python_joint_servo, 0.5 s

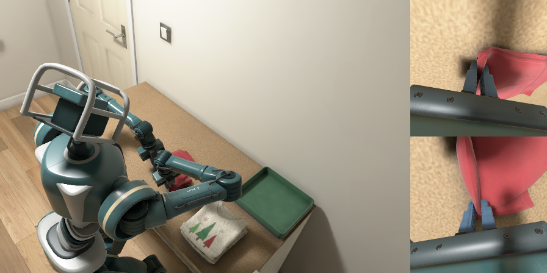R joints 90 24 -109 124 -113 72 27, 344 -34 21, 20 8 -98, 96 -21 18, 12. L joints 79 44 -96 123 -109 68 159, 374 90 21, 12 -24 -96, 96 -20 17, 8. Torso joints 339. Base. Camera -204 -680 1097, 56 48 -67, 71 -70 9
right.servo_j([1.577, 0.418, -1.902, 2.166, -1.979, 1.260, 0.467])
right.gripper.move(0.012)
left.servo_j([1.372, 0.768, -1.681, 2.147, -1.909, 1.182, 2.770])
left.gripper.move(0.008)
torso.move(0.339)
base.move(0.000, 0.000, 0.000)

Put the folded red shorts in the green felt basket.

right.servo_j([1.620, 0.436, -1.866, 2.174, -1.922, 1.282, 0.437])
right.gripper.move(0.006)
left.servo_j([1.406, 0.773, -1.646, 2.150, -1.864, 1.207, 2.756])
left.gripper.move(0.000)
